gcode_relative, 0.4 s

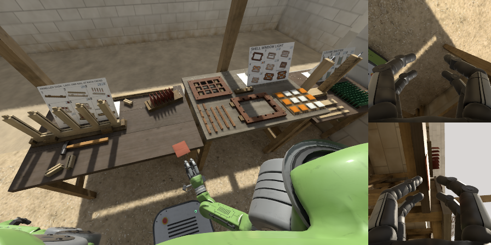R 377 -114 747, 99 14 1, 0 -6 100, 25, tips 19 -21 147, 18 20 147, -18 20 147, -18 -21 146. L 243 692 756, 5 14 -99, 70 70 13, 50, tips 18 33 147, 18 -33 146, -18 -33 146, -18 33 147. Base. Head -14 53. Camera 103 -17 1538, 59 -15 -79, -24 -97 0

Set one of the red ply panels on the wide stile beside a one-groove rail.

T1 G91 G1 X5.3 Y1.3 Z-2.3 A-2.4 B-0.4 C2.2 S25.5
T2 G91 G1 X-0.4 Y0.3 Z-0.2
